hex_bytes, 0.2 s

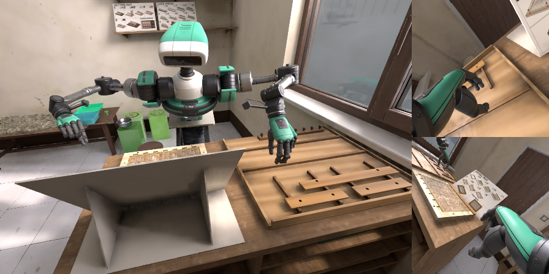R -510 363 643, 35 88 -33, 63 -48 -60, 50, tips 15 2 124, 15 91 125, 6 44 74, -9 40 66, -21 40 59. L 231 394 540, 0 100 1, -18 -1 98, 39, tips 15 -20 125, 24 -74 125, 7 -74 125, -10 -41 66, -22 -39 59. Base. Camera 476, -2 49 87, 100 4 0

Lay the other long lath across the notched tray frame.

8008008008008008007A58008008008008008008008008008008008008008008005D76FB808800800800972800800800800800800800800800800800800800800800800800800
